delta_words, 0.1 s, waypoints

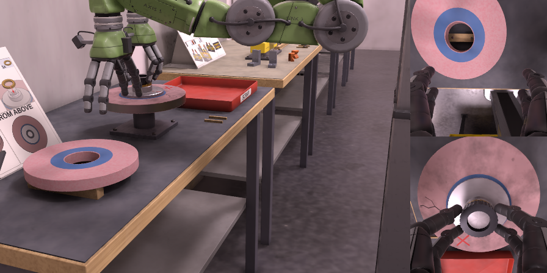R -188 276 1346, 0 100 0, -94 0 35, 48, tips 18 -32 146, 18 32 147, -18 33 147, -18 -32 146. L -204 258 1016, 0 100 0, 37 0 93, 126, tips 18 74 147, 18 -74 147, -18 -74 147, -18 74 147. Base. Camera 439, -1 33 95, 100 2 0

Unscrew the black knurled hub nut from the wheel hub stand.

R right 0 tipaway 0 close 30t500516497i500477494m500477494r500522495 L down 1 tipaway 0 B500499500
